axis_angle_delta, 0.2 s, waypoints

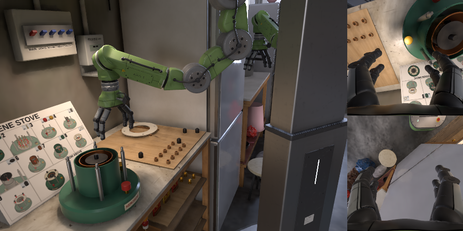R 466 -295 318, 0 0 -100, 0 100 0, 126, tips 18 -74 147, 18 74 147, -18 74 147, -18 -74 147. L 213 585 202, 0 1 -100, -43 90 1, 109, tips 19 67 147, 18 -58 147, -18 -58 147, -18 57 147. Base. Camera -659 726 542, 87 -37 -33, -41 -91 -4

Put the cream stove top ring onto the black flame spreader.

right position: 0.0 0.0 0.0; rotation: 0.33 -0.94 -0.01 0.1
left position: 4.0 -3.1 -0.7; rotation: -0.06 0.01 -1.00 7.4; gripper: 8.9; thumb: 0.0 -1.1 0.0; index: 0.0 1.2 0.0; middle: 0.0 1.2 0.0; ring: 0.0 -1.2 0.0
base: 0.0 0.0 0.0
